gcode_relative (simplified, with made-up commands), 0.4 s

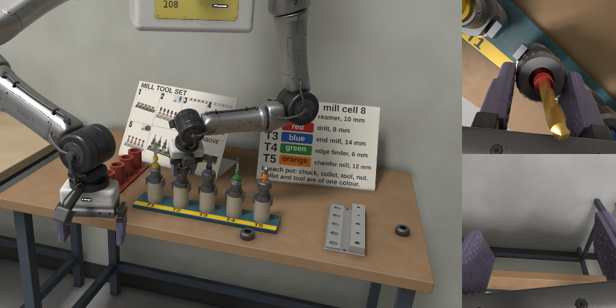R 481 -270 240, 1 0 -100, -25 -97 -1, 94. L -5 -7 141, -41 -2 -91, -4 100 0, 43. Base. Camera 1295 -259 736, -89 27 -38, 27 96 6

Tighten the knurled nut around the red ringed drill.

T2 G91 G1 X-2.0 Y-6.9 Z-0.5 A0.1 B0.0 C-33.1 S34.4
